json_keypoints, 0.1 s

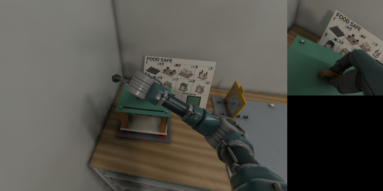R 574 -60 230, 10 4 -99, 89 -45 7, 0, tips 17 43 123, 25 52 125, 6 47 122, -10 43 56, -22 42 51. Base. Head -6 47. Camera 133 -11 716, 67 -7 -74, -10 -99 0
{"arm": {"points": [561.8, -64.4, 349.0, 564.9, -55.2, 229.0, 582.7, -64.2, 230.4], "thumb": [16.7, 43.0, 123.0], "index": [24.9, 51.7, 125.5], "middle": [6.4, 46.8, 121.7], "ring": [-10.4, 42.5, 56.0], "little": [-21.9, 41.9, 50.8]}, "base": [0.0, 0.0, 0.000], "head": [-0.102, 0.823]}

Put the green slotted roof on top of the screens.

{"arm": {"points": [562.3, -63.7, 350.8, 565.3, -54.6, 230.7, 583.2, -63.7, 232.2], "thumb": [15.7, 41.0, 123.0], "index": [25.1, 53.1, 125.4], "middle": [6.0, 48.1, 121.7], "ring": [-10.6, 42.8, 55.8], "little": [-21.5, 41.9, 50.9]}, "base": [0.0, -0.1, 0.000]}
